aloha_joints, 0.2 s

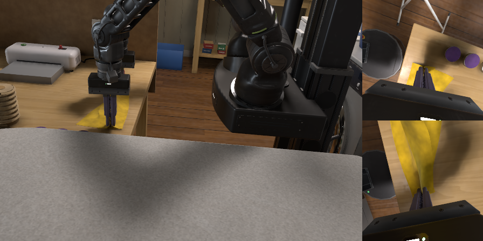R joints -9 47 15 96 -39 53 -48, 509 -17 18, -1 0 -100, 99 11 -1, 4. L joints 6 31 7 111 -35 45 -57, 487 205 19, 0 1 -100, 99 10 0, 2. Torso joints 486. Camera 274 1064 509, 0 -88 -48, -100 -5 7
[0.099, 0.534, 0.115, 1.932, -0.616, 0.780, -1.000, 0.02, -0.164, 0.823, 0.263, 1.677, -0.672, 0.918, -0.831, 0.04, 0.486]

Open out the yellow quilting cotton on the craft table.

[0.099, 0.535, 0.115, 1.932, -0.617, 0.780, -1.000, 0.06, -0.165, 0.836, 0.258, 1.673, -0.676, 0.911, -0.829, 0.13, 0.486]
